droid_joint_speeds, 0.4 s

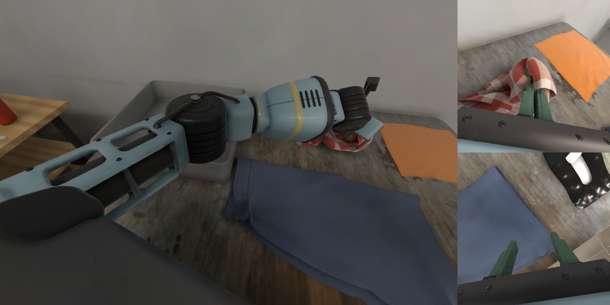R joints 125 75 -79 133 -93 94 -111, 425 -329 874, 20 -4 -98, -19 -98 0, 59. L joints 118 -7 -88 49 54 -42 38, 747 -138 841, 68 -40 -62, -52 -86 0, 4. Torso joints 288. Base. Head 26 49. Camera 220 34 1186, 59 29 -75, 43 -90 0

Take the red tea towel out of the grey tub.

[0.00, 0.00, 0.00, 0.00, 0.00, 0.00, 0.00, 0.46, -0.02, -0.03, 0.00, -0.06, 0.00, 0.02, -0.02, 1.00, 0.000, 0.000, 0.000, 0.000, 0.00, 0.00]
